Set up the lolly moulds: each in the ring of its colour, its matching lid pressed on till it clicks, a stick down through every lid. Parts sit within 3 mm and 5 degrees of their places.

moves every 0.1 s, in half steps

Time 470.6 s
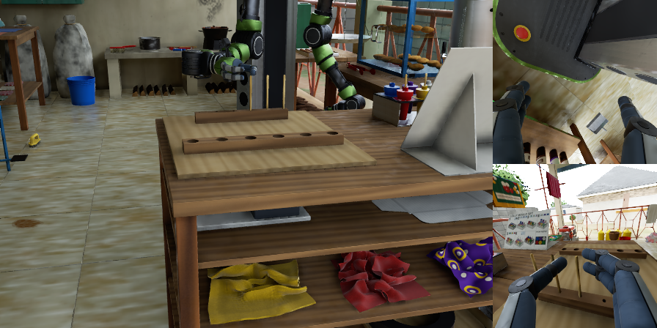C520 R501562614548503412412500452022t500480646i512519646m488519647e502553729 L588666810466591523424459551126t500575645i512426647m488426646e580552816

hold
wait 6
R501500501
hold
hold
hold
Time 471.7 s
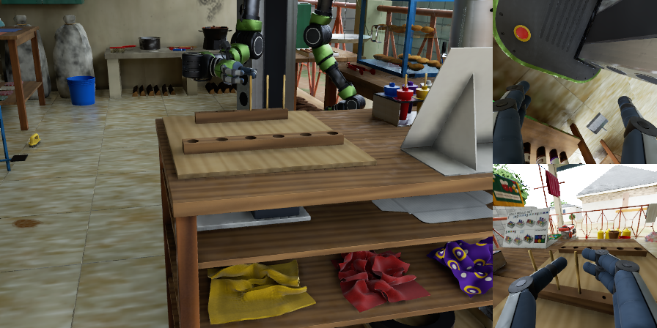C520 R501563614548503412412500452022t500480646i512519646m488519647e502553729 L588666810466591523424459551126t500575645i512426647m488426646e580552816

R506504489
R511510476t500501500
R514512471t500503499i500499499m500498499
R514512474t500504500i500497500m500497500
R512510481t500502500i500499500m500498500
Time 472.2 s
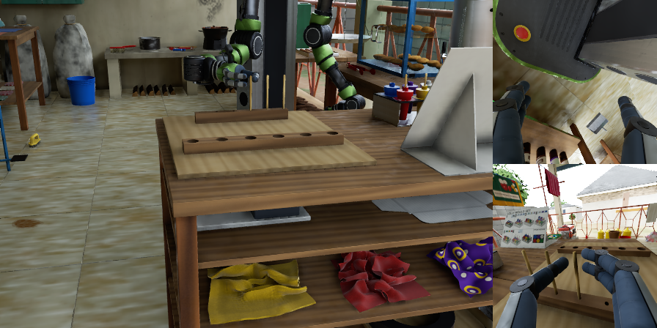C520 R503565610548503412412500452019t500482645i512518646m488518646e501553726 L588666810466591523424459551126t500575645i512426647m488426646e580552816

R508506488t500501500i500499500m500499500
hold
Rt500502500i500499500m500499500
Ri500498500m500498500
Ri500499500m500499500
Rt500502500i500499500m500499500
Rt500505500i500496500m500496500
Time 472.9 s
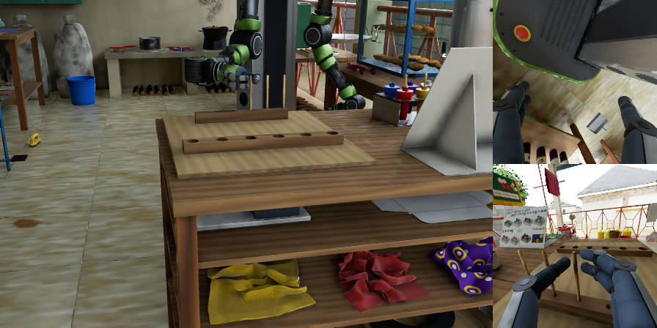C520 R504566609548503412412500452013t500485645i512516646m488515646e501553725 L588666810466591523424459551126t500575645i512426647m488426646e580552816

hold
Rt500505500i500496500m500496500
Rt500505500i500496500m500496500
Rt500505500i500496500m500496500
Rt500499500i500499500m500500501
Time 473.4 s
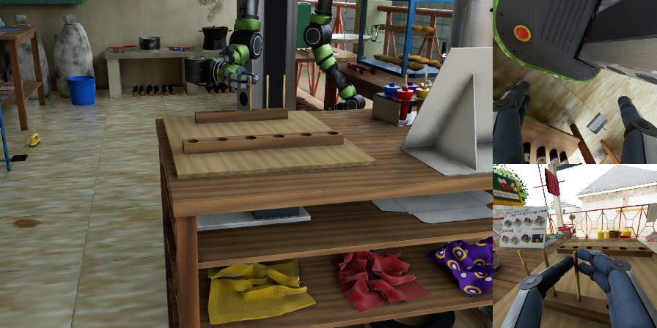C520 R504566609548503412412500452003t500491646i512511647m488511647e501553725 L588666810466591523424459551126t500575645i512426647m488426646e580552816

Rt500502498m500498499
hold
Rt500504499i500498500m500497499
Ri500497499
hold
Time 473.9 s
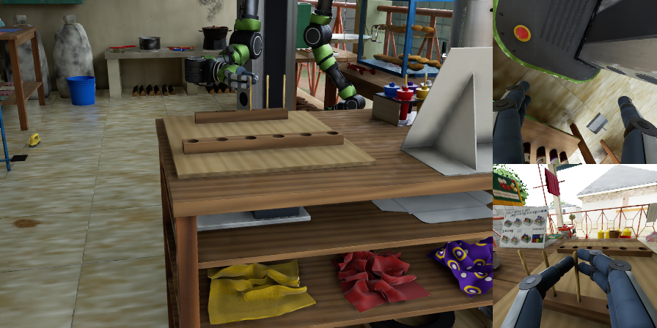C520 R504566609548503412412500452003t500491646i512511647m488511647e501553725 L588666810466591523424459551126t500575645i512426647m488426646e580552816

hold
R501484501
R501468501
R501454501
R501448501
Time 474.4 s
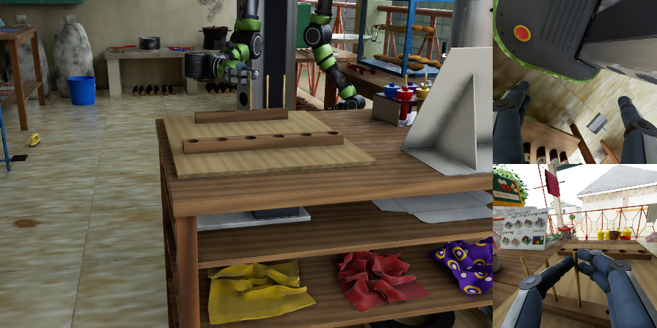C520 R504562608548503412412500452003t500491646i512511647m488511647e501553725 L588666810466591523424459551126t500575645i512426647m488426646e580552816

R504442502
R513438496
R543440485
R578444472
R610452467497500500500
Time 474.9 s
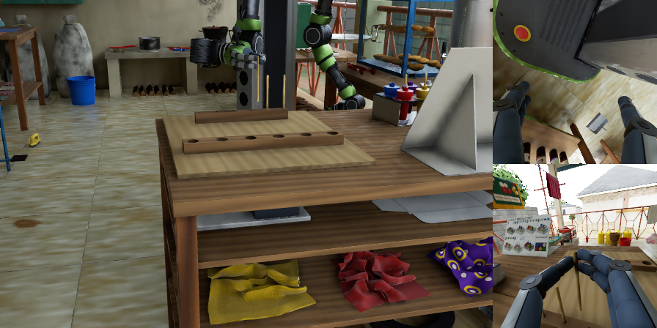C520 R509552606548503412412500452003t500491646i512511647m488511647e502553725 L588666810466591523424459551126t500575645i512426647m488426646e580552816

R632456466
R643460478496500498500
R648460489
R648464508
R646464523
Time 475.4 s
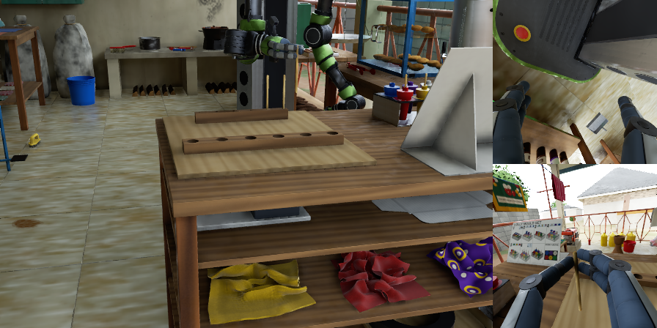C520 R538543602547502412412500453003t500491646i512511647m488511647e507553727 L588666810466591523424459551126t500575645i512426647m488426646e580552816

R644466542
R639466554497498500500
R636470565
R634472572
R633478577499500499500
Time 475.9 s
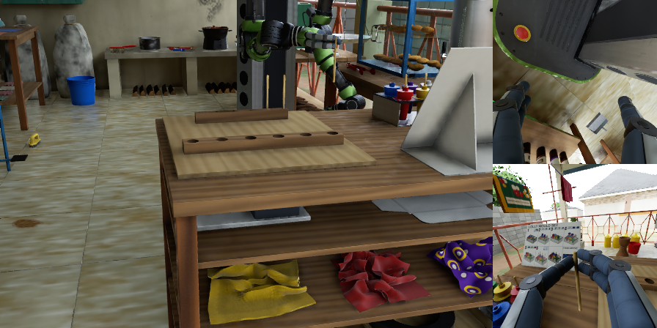C520 R566538612548501412412499452003t500491646i512511647m488511647e509554735 L588666810466591523424459551126t500575645i512426647m488426646e580552816

R632480579500500500500
R632486579
R631492578503500500500
R631500575
R630504571
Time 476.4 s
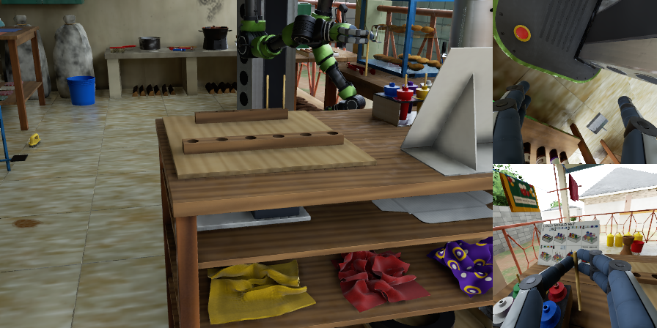C520 R592536627547503412411500453003t500491646i512511647m488511647e508554740 L588666810466591523424459551126t500575645i512426647m488426646e580552816

R619512565500500500500
R601516554500500500500
R568512535
hold
R512502508
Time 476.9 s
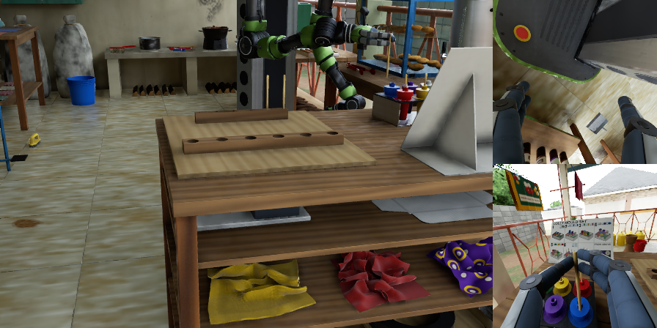C520 R608538634546503411411500454003t500491646i512511647m488511647e509554738 L589666810466591523424459551126t500575645i512426647m488426646e580552816

hold
hold
hold
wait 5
R506502483501500501500
R517506468
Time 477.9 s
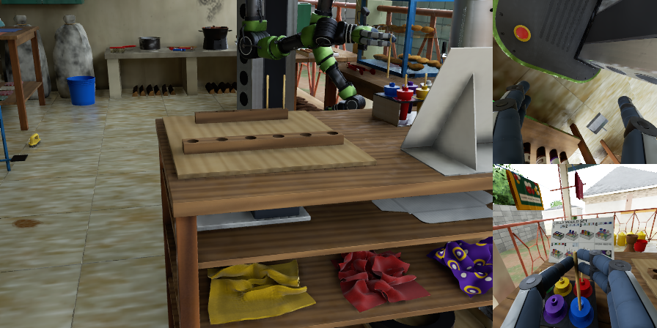C520 R608539634546503412411500454003t500491646i512511647m488511647e509554738 L588666810466591523424459551126t500575645i512426647m488426646e580552816

R519508464
R514510474
R506512486
R502512496
R500514500
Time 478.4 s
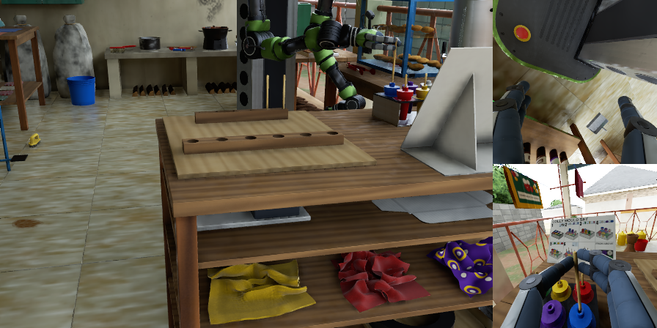C520 R611541629546504411411500454003t500491646i512511647m488511647e513554734 L588666810466591523424459551126t500575645i512426647m488426646e580552816

R499516501
R499524501
R499532501
R499542501
R499554501
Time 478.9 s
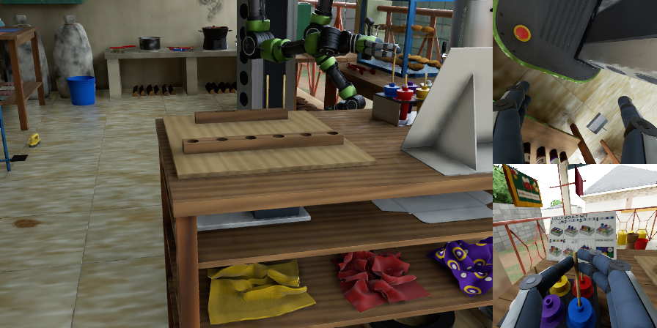C520 R611547629546504412411500454003t500491646i512511647m488511647e512554734 L588666810466591523424459551126t500575645i512426647m488426646e580552816

R499566501
R499572501
R499570501
R497564503
R497552503
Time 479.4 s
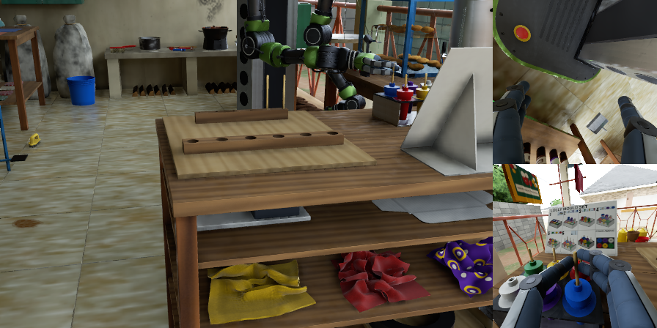C520 R611560629546504412411500453003t500491646i512511647m488511647e512554735 L588666810466591523424459551126t500575645i512426647m488426646e580552816

R499540501
R499524501
hold
hold
hold
hold
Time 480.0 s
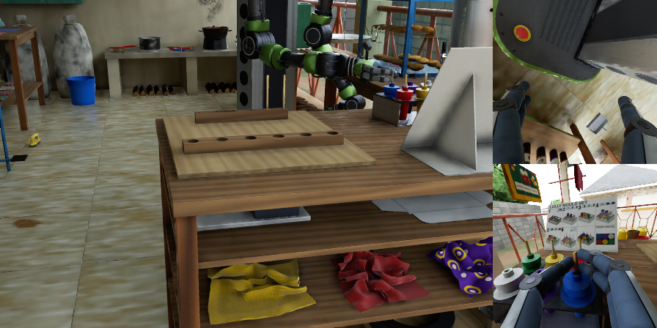C520 R610565629546504412411500454003t500491646i512511647m488511647e512554735 L588666810466591523424459551126t500575645i512426647m488426646e580552816

R499500501t500502500i500499500
Rt500501500m500499500
R499498501t500499500i500501500m500501500
R499490501t500498500i500502500m500502500
R499472501t500497500i500504500m500504500
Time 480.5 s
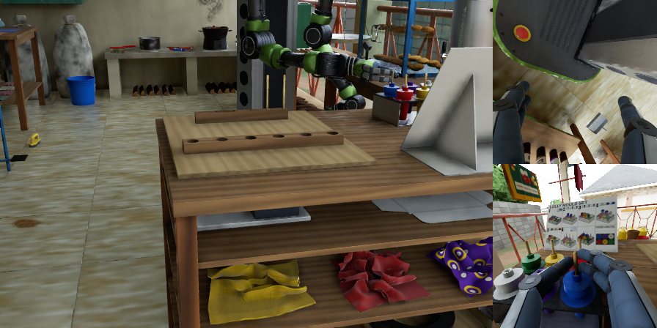C520 R610564629546504412411500454006t500489646i512513647m488512647e512554735 L588666810466591523424459551126t500575645i512426647m488426646e580552816

R494450500t500496500i500505500m500505500
R479428492t500493500m500505500
R454418482t500496499i500500499m500501499
R418426470t500494499i500503499m500503499
R386446461500498500500i500503500
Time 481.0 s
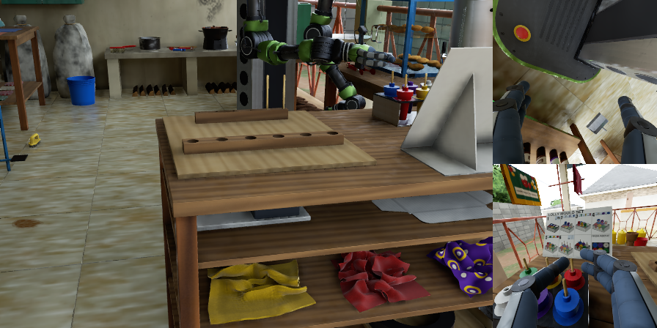C520 R603551626547504412412500453018t500482645i512517646m488517646e511554736 L589666810466591523424459551126t500575645i512426647m488426646e580552816

R363468460499496499500
R353486464
R348496474499496499500
R345502482
R345506490499498499500
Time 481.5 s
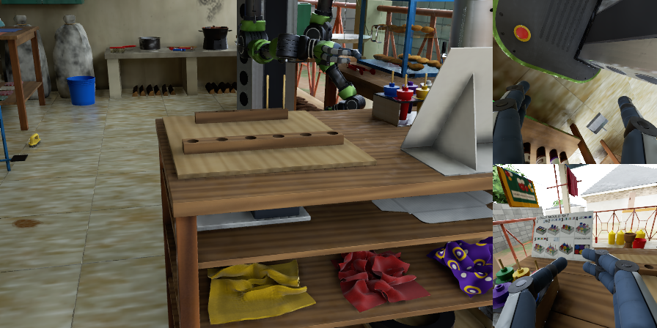C520 R574549620549503413413500450022t500480645i512519647m488519646e508554742 L588666810466591523424459551126t500575645i512426647m488426646e580552816

R344506496
R344506499
R346502500
R346496500
R346488498
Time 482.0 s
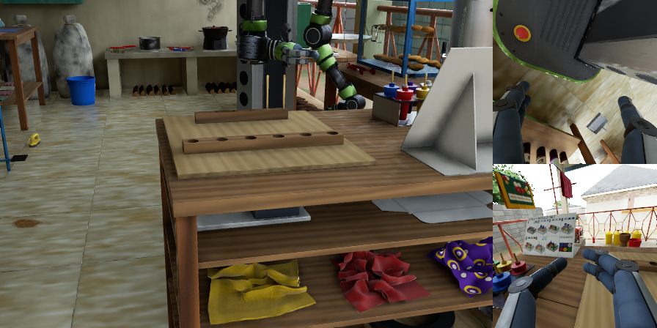C520 R547550620550503413413500450022t500480645i512519647m488519646e509554745 L588666810466591523424459551126t500575645i512426647m488426646e580552816

R345484493
R349488489501504501500
R360516487
R382550486
R417578489500504500500
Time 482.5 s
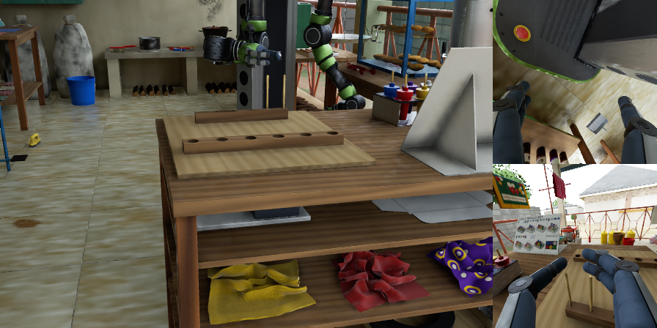C520 R517552618549503413413500451022t500480645i512519647m488519646e508554738 L588666810466591523424459551126t500575645i512426647m488426646e580552816

R451588494
R479568498
R492540500
hold
R499504501
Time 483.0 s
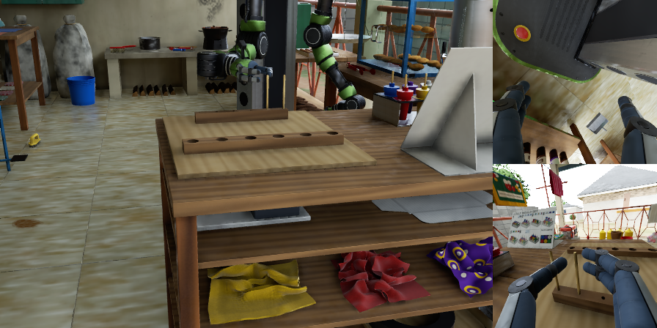C520 R513563617548503412412500452022t500480645i512519647m488519646e507554735 L588666810466591523424459551126t500575645i512426647m488426646e580552816

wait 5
R501498501
hold
hold
R507504490
R512510478t500502500i500498500m500498500
R517514471m500499500
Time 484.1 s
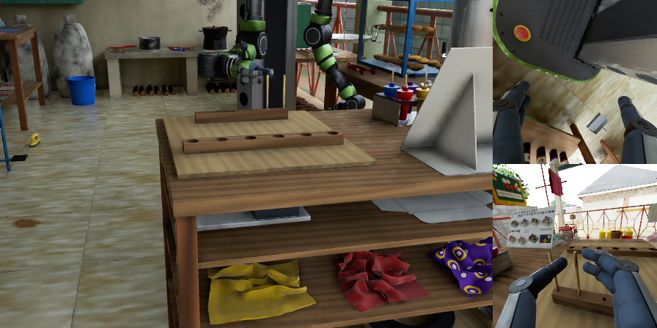C520 R514564616548503412412500452022t500480645i512519647m488519646e506554735 L588666810466591523424459551126t500575645i512426647m488426646e580552816

R515514472t500503500i500497500m500498500
R512510481
R508506488
hold
Rt500502500i500498500m500499500
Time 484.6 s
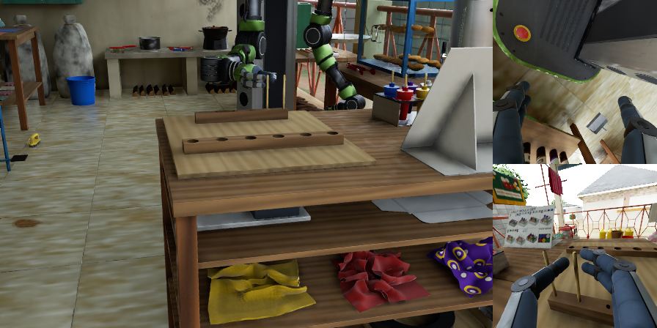C520 R516566611548503412412500452016t500483645i512516647m488517646e505554732 L588666810466591523424459551126t500575645i512426647m488426646e580552816

Rt500501500m500498500
Rt500502500m500499500
Rt500503500i500497500m500498500
Rt500504500i500495500m500496500
Rt500504500i500495500
Rt500504500i500495500m500496500
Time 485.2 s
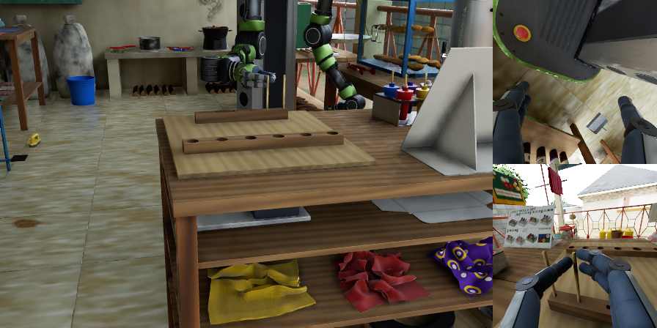C520 R516566611548503412412500452006t500488645i512510647m488512646e505554731 L588666810466591523424459551126t500575645i512426647m488426646e580552816

Rt500504500i500495500m500496500
Rt500499500i500499500m500496500
Rt500499500m500496500
Rt500502499i500497499m500501500
Rt500505499i500496499m500500499
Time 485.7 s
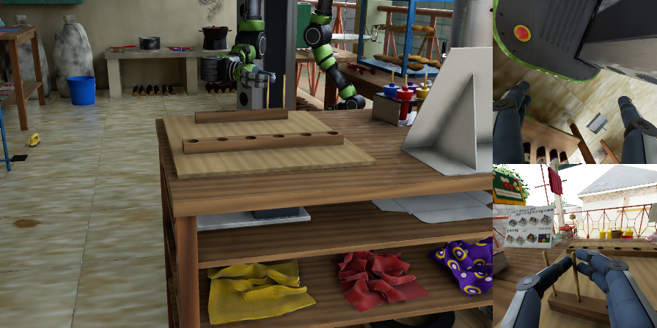C520 R516566611548503412412500452004t500488646i512509647m488510647e505554731 L588666810466591523424459551126t500575645i512426647m488426646e580552816

hold
Rt500503499i500497499
hold
hold
R501486501
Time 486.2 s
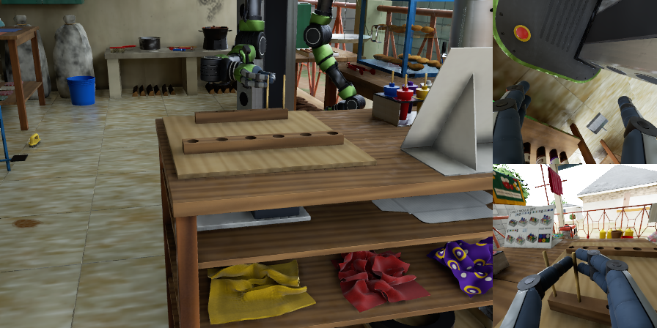C520 R516566611548503412412500452003t500489646i512509647m488510646e505554731 L588666810466591523424459551126t500575645i512426647m488426646e580552816

R501470501
R501458501
R500452503
R501446501
R507440499
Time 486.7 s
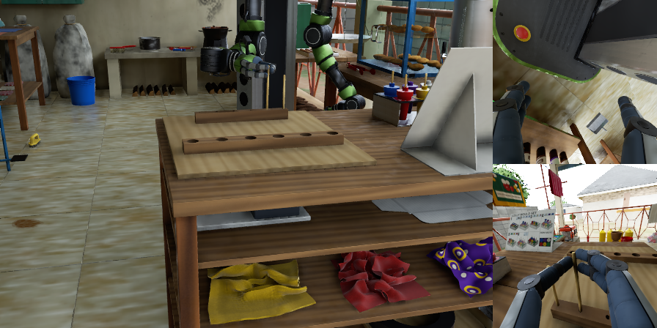C520 R516558611548504412412500452003t500490646i512509647m488510646e506554732 L588666810466591523424459551126t500575645i512426647m488426646e580552816

R533440486500498500500
R563444474
R596450466500496500500
R618454465500494500500
R631456475501492501500
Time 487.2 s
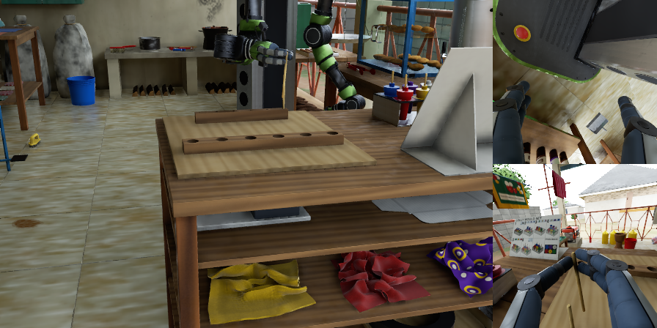C520 R531548606550504413413500450003t500490645i512509647m488511646e506554730 L588666810466591523424459551126t500575645i512426647m488426646e580552816

R636458486501490501500
R639458503501490501500
R638460520500490500500
R634460540500492500500
R629462555500492500500
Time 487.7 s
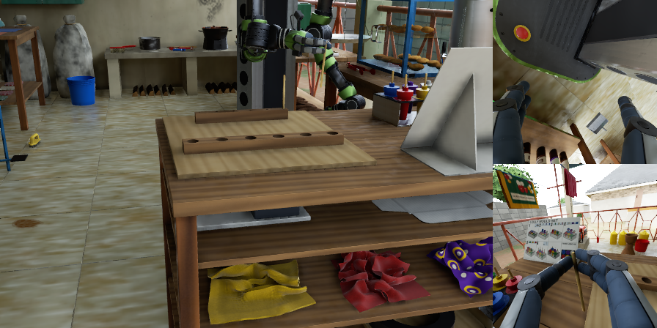C520 R558540607554505416416500445003t500490645i512509647m488511646e509553728 L588666810466591523424459551126t500575645i512426647m488426646e580552816

R626462566
R623466575500494500500
R620470580
R618474584
R618480584499498499500
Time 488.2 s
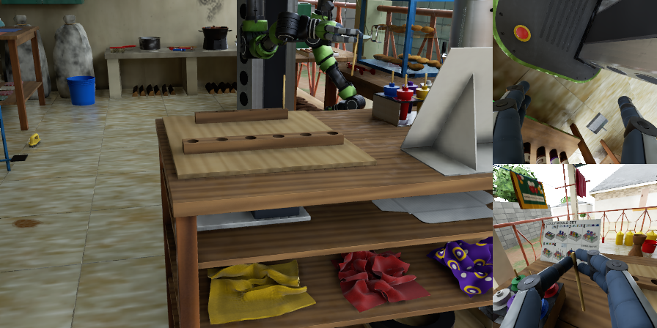C520 R582534621556506418417500444003t500490645i512509647m488511646e509554735 L588666810466591523424459551126t500575645i512426647m488426646e580552816

R621486582499500499500
R625494578497502497500
R629500569
R630510562497502497500
R629518552499502499500
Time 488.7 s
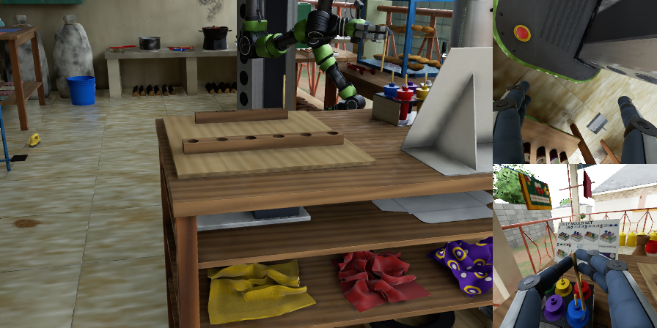C520 R607534635555504417416500445003t500490645i512509647m488511646e509554738 L588666810466591523424459551126t500575645i512426647m488426646e580552816

R619526541
R599526531
R567520520
hold
hold
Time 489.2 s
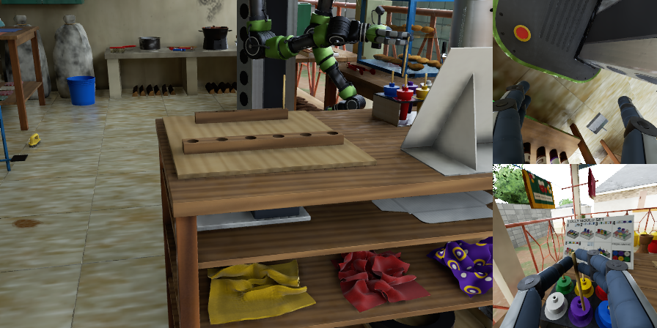C520 R623538639554504416416500446003t500490645i512509647m488511646e515554733 L589666810466591523424459551126t500575645i512426647m488426646e580552816

hold
hold
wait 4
R496498501
hold
hold
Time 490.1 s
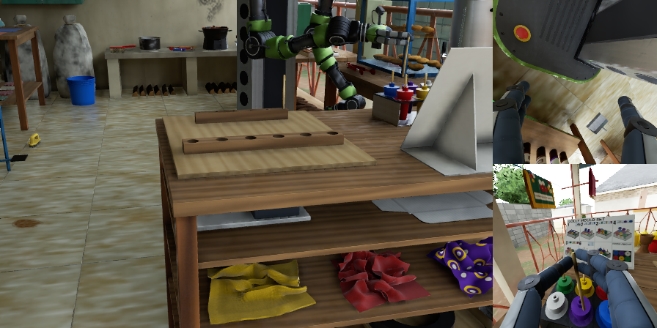C520 R623538639555504416416500445003t500490645i512509647m488511646e515554733 L588666810466591523424459551126t500575645i512426647m488426646e580552816

hold
hold
R509502483503500492500
R518506467506500486500
R519510461
R514512471
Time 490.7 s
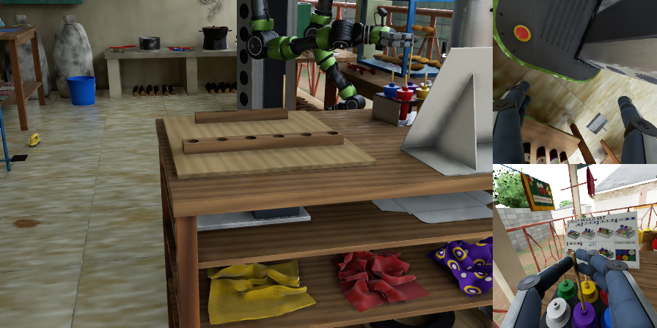C520 R625539635555503416416506445003t500490645i512509647m488511646e517553731 L589666810466591523424459551126t500575645i512426647m488426646e580552816

R505512485
R502512496501500499500
R500512500
R499516501
R499524501
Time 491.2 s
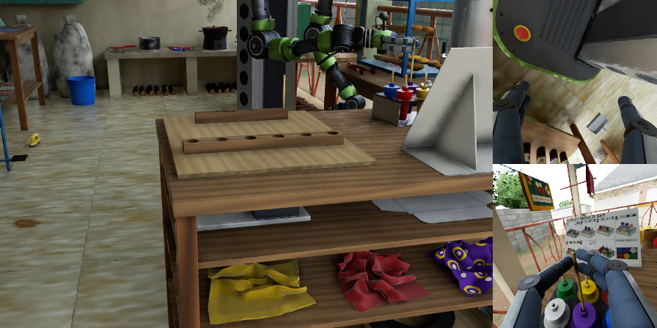C520 R625542634555503416417507445003t500490645i512509647m488511646e518553730 L588666810466591523424459551126t500575645i512426647m488426646e580552816

R499530501
R499542501
R499554501
R499566501
R497572503
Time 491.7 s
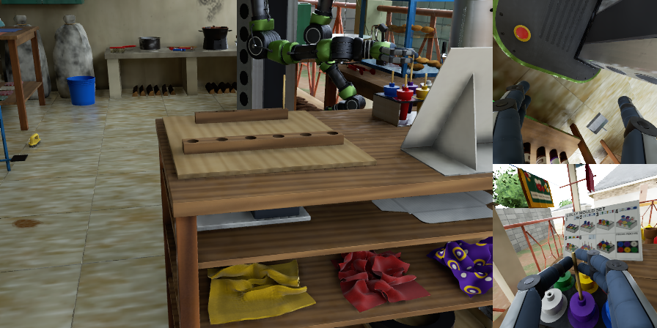C520 R626552634555503417417507445003t500490645i512509647m488511646e518553730 L588666810466591523424459551126t500575645i512426647m488426646e580552816

R499570501
R499564501
R499552501
R499540501
R499524501
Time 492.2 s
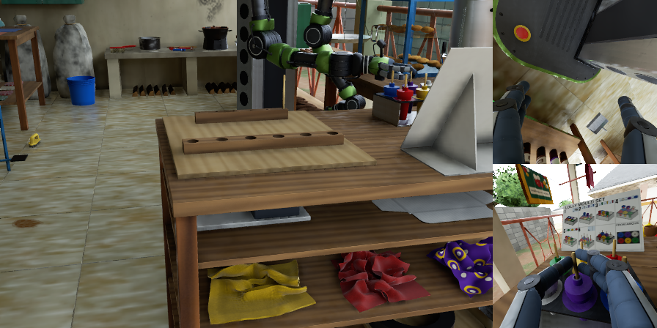C520 R625563634555503416417507445003t500490645i512509647m488511646e518553730 L589666810466591523424459551126t500575645i512426647m488426646e580552816

R499512501
hold
hold
hold
Rt500501500m500499500
R499500501i500499500
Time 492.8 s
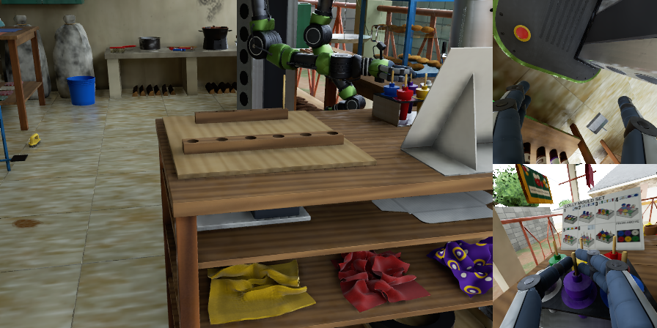C520 R625564634555503416417507445003t500489646i512509647m488511646e518553730 L588666810466591523424459551126t500575645i512426647m488426646e580552816

R499498501t500499500i500501500m500501500
R499492501t500498500i500502500m500502500
R499472501t500497500i500504500m500504500
R494454503t500496500i500505500m500505500
R476436503t500495499i500507499m500505500
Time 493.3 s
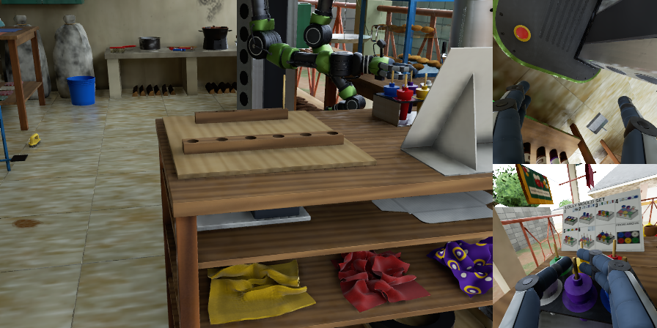C520 R625562634555503416417507445010t500486646i512512647m488514646e518553730 L589666810466591523424459551126t500575645i512426647m488426646e580552816

R450428502t500497499i500504499m500501500
R415432499t500495500i500505500m500503501
R388442497500500503500m500503500
R370456492
R360468487501498504500i500501500
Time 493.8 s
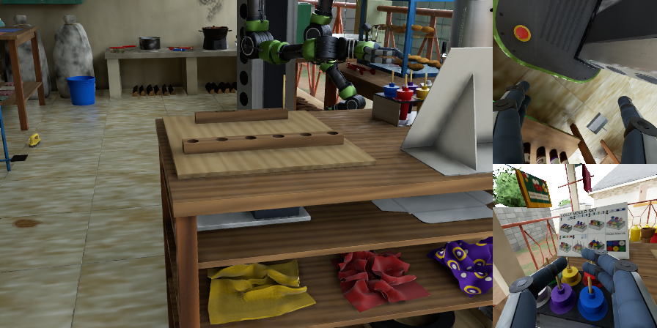C520 R610550633555504417417506445021t500480646i512518647m488518646e510554737 L588666810466591523424459551126t500575645i512426647m488426646e580552816

R358478481
R357486477501498504500
R358490473
R358494470498498504500
R358498467
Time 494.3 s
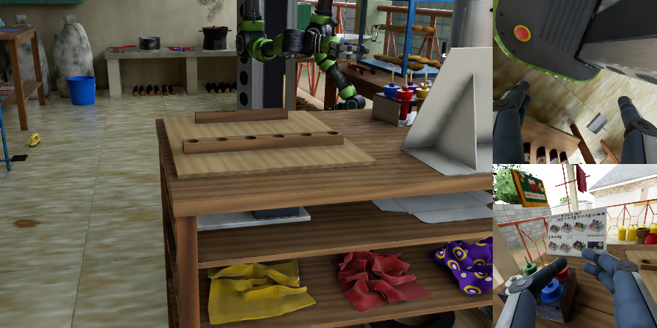C520 R583547629557506418418505444022t500480646i512519647m488519646e506554745 L588666810466591523424459551126t500575645i512426647m488426646e580552816

R357500466497500503500
R357500466497500503500
R358498467
R357492471496502501500
R357490474496502501500
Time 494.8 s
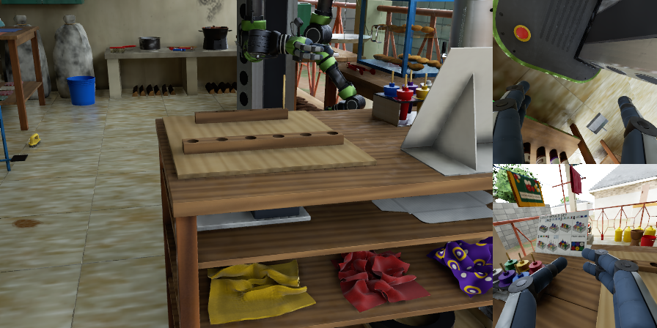C520 R555547622557506418418502443022t500480646i512519647m488519646e508554744 L588666810466591523424459551126t500575645i512426647m488426646e580552816

R356494480496502501500
R359506485496502501500
R374538490
R397568494496502501500
R432590497
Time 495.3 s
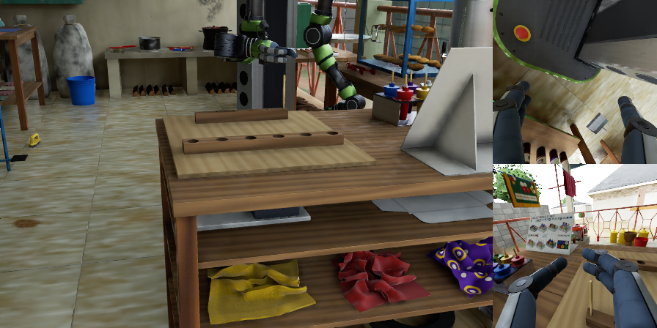C520 R529551620556505418417500444022t500480646i512519647m488519646e508554738 L588666810466591523424459551126t500575645i512426647m488426646e580552816

R462590500
R484566501
R493536501
hold
R499504501
